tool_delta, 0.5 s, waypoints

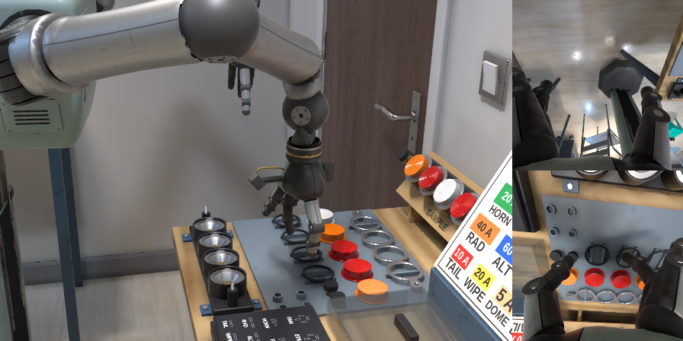R 82 555 1086, -1 100 0, -38 0 93, 69, tips 0 -44 145, 23 100 131, 0 43 147, -23 102 129. L -28 451 1604, 0 100 0, 11 0 -99, 126, tips 0 76 145, 23 -100 131, 0 -74 147, -23 -100 131. Base. Camera 646, 0 37 93, 100 -1 0

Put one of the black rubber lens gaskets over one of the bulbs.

R463499536500500441501t500499500i500503497m500501500r500500500 L500500500500500500500t500500500i500497497r500497497 B500500500
